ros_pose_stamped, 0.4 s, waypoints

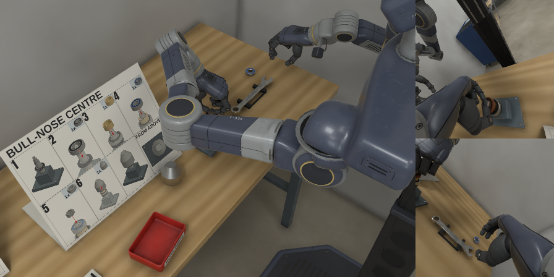R 428 -239 152, 28 -2 -96, 95 17 27, 33, tips 15 23 125, 24 71 126, 6 70 125, -10 40 66, -21 40 59. L 473 47 115, 0 0 -100, 91 43 0, 6, tips 17 -30 106, 18 -58 108, 6 -43 73, -10 -41 65, -21 -39 59. Base. Camera -100 815 1077, 41 -53 -75, -79 -61 0
right_pose: {position: {x: 0.4282, y: -0.2386, z: 0.1523}, orientation: {x: 0.638, y: 0.757, z: 0.080, w: 0.115}}
right_gripper: {position: 0.0328}
right_thumb: {thumb_x: 0.0152, thumb_y: 0.0225, thumb_z: 0.1250}
right_index: {index_x: 0.0242, index_y: 0.0706, index_z: 0.1256}
right_middle: {middle_x: 0.0061, middle_y: 0.0700, middle_z: 0.1254}
right_ring: {ring_x: -0.0097, ring_y: 0.0400, ring_z: 0.0658}
right_little: {little_x: -0.0212, little_y: 0.0396, little_z: 0.0591}
left_pose: {position: {x: 0.4727, y: 0.0473, z: 0.1151}, orientation: {x: 0.536, y: 0.844, z: 0.000, w: 0.002}}
left_gripper: {position: 0.0060}
left_thumb: {thumb_x: 0.0175, thumb_y: -0.0295, thumb_z: 0.1060}
left_index: {index_x: 0.0183, index_y: -0.0577, index_z: 0.1080}
left_middle: {middle_x: 0.0064, middle_y: -0.0434, middle_z: 0.0729}
left_ring: {ring_x: -0.0102, ring_y: -0.0406, ring_z: 0.0653}
left_little: {little_x: -0.0212, little_y: -0.0394, little_z: 0.0588}
base: {forward: 0.0000, left: 0.0000, turn_left: 0.000}

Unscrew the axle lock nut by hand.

right_pose: {position: {x: 0.4286, y: -0.2382, z: 0.1522}, orientation: {x: 0.638, y: 0.757, z: 0.080, w: 0.115}}
right_gripper: {position: 0.0332}
right_thumb: {thumb_x: 0.0154, thumb_y: 0.0226, thumb_z: 0.1250}
right_middle: {middle_x: 0.0061, middle_y: 0.0697, middle_z: 0.1254}
right_ring: {ring_x: -0.0098, ring_y: 0.0399, ring_z: 0.0658}
right_little: {little_x: -0.0218, little_y: 0.0397, little_z: 0.0591}
left_pose: {position: {x: 0.4743, y: 0.0477, z: 0.1151}, orientation: {x: 0.487, y: 0.873, z: 0.000, w: 0.002}}
left_gripper: {position: 0.0000}
left_thumb: {thumb_x: 0.0204, thumb_y: -0.0535, thumb_z: 0.0931}
left_index: {index_x: 0.0242, index_y: -0.0344, index_z: 0.0912}
left_middle: {middle_x: 0.0064, middle_y: -0.0435, middle_z: 0.0687}
left_ring: {ring_x: -0.0102, ring_y: -0.0406, ring_z: 0.0610}
left_little: {little_x: -0.0203, little_y: -0.0404, little_z: 0.0551}
base: {forward: 0.0000, left: 0.0001, turn_left: 0.000}
